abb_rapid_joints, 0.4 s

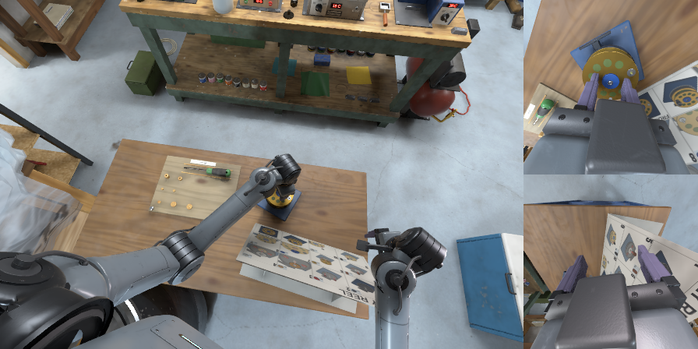R joints 1 16 -19 113 40 -114 40, 401 -245 198, 0 0 -100, -86 -51 0, 94. L joints 12 -4 -17 80 -12 -92 -10, 476 92 94, 0 0 -100, -63 -78 0, 43. Torso joints 654. Base. Camera 210 27 912, 33 18 -93, 47 -88 0
T_ROB_R: MoveAbsJ [1.0,15.6,-18.6,112.5,40.4,-113.7,40.0], vmax, fine, tool0;
T_ROB_R: g_MoveTo 94.0;
T_ROB_L: MoveAbsJ [11.6,-4.0,-16.7,79.7,-11.7,-92.1,-10.3], vmax, fine, tool0;
T_ROB_L: g_MoveTo 43.0;
Set_torso [653.6];
Set_base [0.0,0.0,0.0];

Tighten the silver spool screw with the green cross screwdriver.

T_ROB_L: MoveAbsJ [11.4,-4.1,-16.4,80.9,-11.8,-93.2,-10.4], vmax, fine, tool0;
T_ROB_L: g_MoveTo 47.4;
